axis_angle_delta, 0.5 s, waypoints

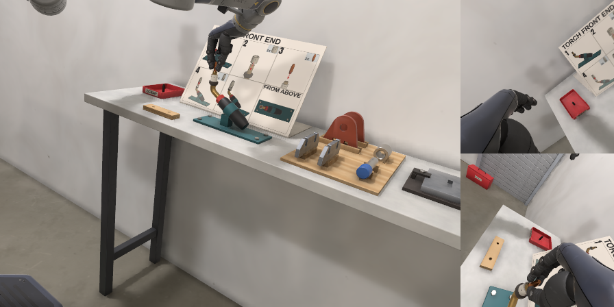R 589 -330 1051, 2 9 -100, 21 97 9, 5, tips 15 34 124, 24 53 125, 6 56 125, -10 40 66, -21 39 59. L 520 31 1239, 0 0 -100, -100 0 0, 96, tips 15 12 123, 21 -106 124, 4 -106 125, -13 -107 122, -28 -104 102. Base. Camera -280 -977 1211, 79 50 -36, 58 -80 15

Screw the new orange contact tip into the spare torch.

right position: -0.2 0.0 0.0; rotation: -0.01 -0.01 -1.00 19.3; gripper: 0.0; thumb: 0.0 0.8 -0.2; index: -0.1 -0.1 -0.2; middle: 0.0 -0.7 -0.1; ring: 0.0 0.0 -0.5; little: 0.0 0.0 -0.3
left position: 0.0 0.0 0.0
base: 0.0 0.0 0.0
